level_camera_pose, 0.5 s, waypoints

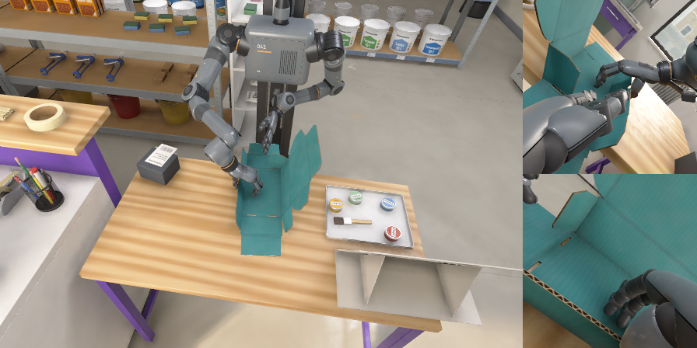R -28 933 794, -3 100 0, 100 3 -6, 57, tips 17 10 123, 27 86 124, 6 82 124, -15 78 121. L -12 862 1049, -94 22 -27, -33 -28 90, 46, tips 71 -88 86, 33 -144 96, 6 -157 97, -22 -147 93. Base. Camera 1752, 3 73 68, 100 -3 0
R493733449497600500600503494057t500500500i500500500m500500500r500500500 L497716512406522473467472590046t500500500i500500500m500500500r500500500 B500500500

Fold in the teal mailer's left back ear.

R493734449496600500600504493056i500499500 L482719522408535481472477593046i500499498
